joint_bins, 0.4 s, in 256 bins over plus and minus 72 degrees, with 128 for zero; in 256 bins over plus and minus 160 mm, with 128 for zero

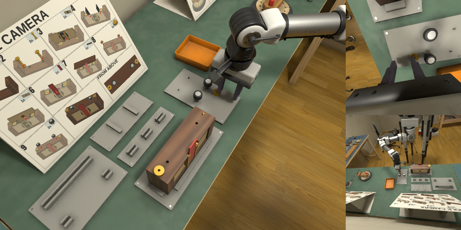R joints 57 94 -85 119 -84 92 -50, 662 18 31, 0 0 -100, 92 38 0, 38. Torso joints 555. Camera 381 416 636, 43 -31 -85, -58 -81 1

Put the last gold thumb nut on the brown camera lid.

126 127 128 126 127 129 107 88 128
